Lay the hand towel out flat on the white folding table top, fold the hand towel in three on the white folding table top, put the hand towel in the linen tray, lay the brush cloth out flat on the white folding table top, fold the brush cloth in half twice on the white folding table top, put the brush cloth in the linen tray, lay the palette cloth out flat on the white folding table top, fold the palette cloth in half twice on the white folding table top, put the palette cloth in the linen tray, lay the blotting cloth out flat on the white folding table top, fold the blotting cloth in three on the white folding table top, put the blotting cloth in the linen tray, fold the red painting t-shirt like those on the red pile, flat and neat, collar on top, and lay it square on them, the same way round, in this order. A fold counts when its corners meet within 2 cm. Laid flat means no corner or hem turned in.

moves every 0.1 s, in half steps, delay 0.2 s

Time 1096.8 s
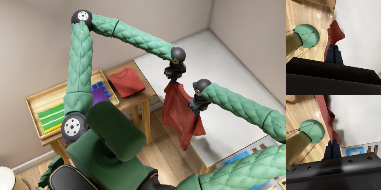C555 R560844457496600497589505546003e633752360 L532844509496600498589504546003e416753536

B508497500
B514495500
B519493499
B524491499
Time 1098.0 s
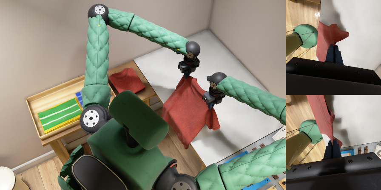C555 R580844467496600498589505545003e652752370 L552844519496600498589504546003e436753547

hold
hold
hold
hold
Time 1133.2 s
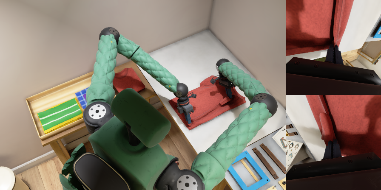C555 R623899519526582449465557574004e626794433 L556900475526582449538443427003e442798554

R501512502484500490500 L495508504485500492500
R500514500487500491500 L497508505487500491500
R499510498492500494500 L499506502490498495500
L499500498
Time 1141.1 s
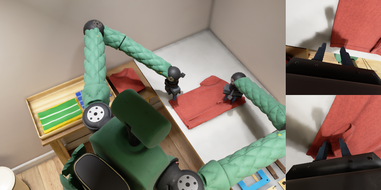C555 R621902514494600502405494530036e651800397 L533894519502600496546496412044e423783553

hold
hold
hold
hold
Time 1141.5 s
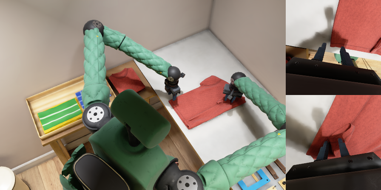C555 R621901514494600502405494530031e651799398 L533894519502600496546496412044e423784553

hold
R499504498
R499510498
R501514498
R504512499
R501506498
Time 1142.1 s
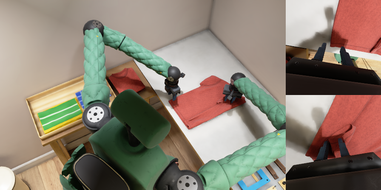C555 R621903514494600502405494530031e651800398 L533894519502600496546496412044e423784553

hold
hold
hold
R501500498
hold
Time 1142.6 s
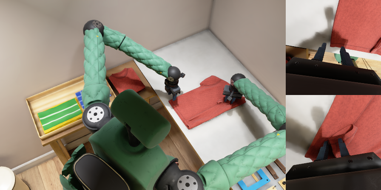C555 R622905514494600502405494530031e651801398 L533894519502600496546496412044e423784553

R499500498
hold
R501500496500500500495
R503502495
R505502496500500500490
R505500496
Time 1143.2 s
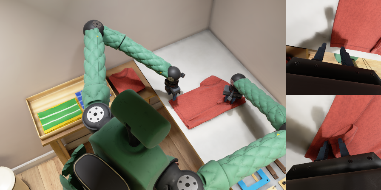C555 R622905514494600502405494530031e651801398 L533894519502600496546496412044e423784553

R505500494500500500496
R505502494
R507502496500500500495
R507502496
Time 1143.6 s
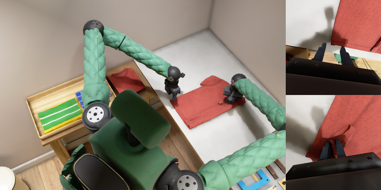C555 R623905514494600502405493530018e651802398 L533894519502600496546496412044e423784553

R507502494502500499496
hold
R507502496499500498497
R507502496
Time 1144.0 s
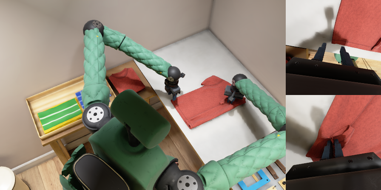C555 R624905514493600502405493530010e651802397 L533894519502600496546496412044e423784553

hold
hold
R503500495
hold
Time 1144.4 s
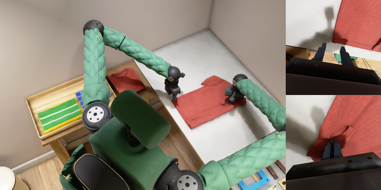C555 R625905514494600502405494530007e651802397 L533894519502600496546496412044e423784553

R501502498
hold
hold
R501500496
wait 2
R501502498
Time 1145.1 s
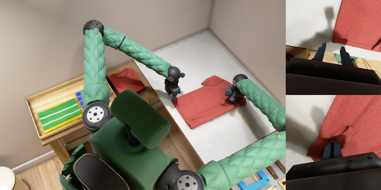C555 R625905513494600502405494530007e651802397 L533894519502600496546496412044e423784553

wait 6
R501500496
hold
hold
hold
R501502498
hold
hold
hold
hold
R501500496
hold
hold
R501502498
hold
hold
hold
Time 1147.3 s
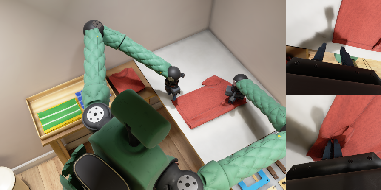C555 R625905513494600502405494530007e651802396 L533894519502600496546496412044e423784553

hold
hold
hold
R501500496
hold
hold
R501502498
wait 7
R501500496
hold
hold
R501502498
hold
hold
hold
R499496496499500498500
R499490496498500494500
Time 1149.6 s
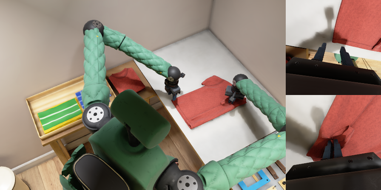C555 R625905513494600502405494530007e651802396 L533894519502600496546496412044e423784553

R498486499498502494500
R496482501500504494500
R498480501501504496500
R498480501499504496500
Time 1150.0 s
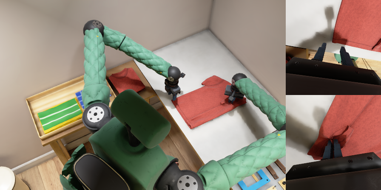C555 R624903514497600501405497531006e651801397 L533894519502600496546496412044e423784553

R498482501499504496500
R496484501499506496500
R498490501
R499494498
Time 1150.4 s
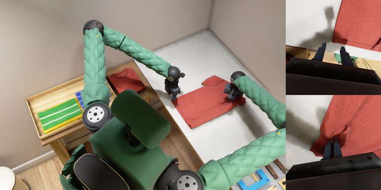C555 R624900514500600500406500534006e651798398 L533894519502600496546496412044e423784553

hold
hold
hold
hold
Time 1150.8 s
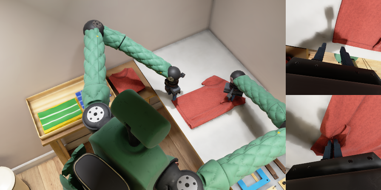C555 R624899514501600500406501535006e650797399 L533894519502600496546496412044e423784553

hold
R501504498501496504500
R503510495502494506500
R506514492502494506500
R504514493504494505500
R503514495504496505500
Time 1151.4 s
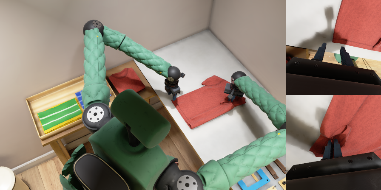C555 R624901514498600501406498533006e651799398 L533894519502600496546496412044e423784553

R503514495502498506500e495522510
hold
hold
hold
